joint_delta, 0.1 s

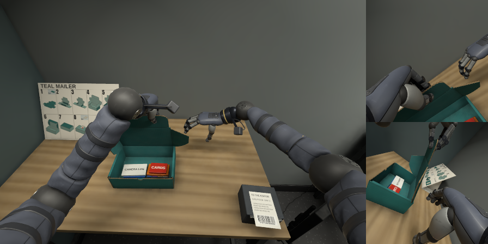R joints 67 23 -68 54 121 -58 -72, 655 -46 1015, 6 37 -93, 15 92 37, 88, tips 15 -5 124, 21 98 125, 4 99 125, -12 98 122, -27 98 106. L joints 49 20 -34 114 16 -98 38, 592 114 1153, 26 -1 -96, -96 5 -26, 0, tips 16 -38 124, 21 -51 126, 4 -51 125, -13 -50 122, -28 -50 109. Torso joints 798. Base. Camera 135 2 1520, 77 2 -64, 3 -100 0

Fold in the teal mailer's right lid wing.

R500501500501500500500499t500500500i500500500m500500500r500500500l500501500 L518491505471518491491500t506458475i497525486m501512493r502507496l500502500
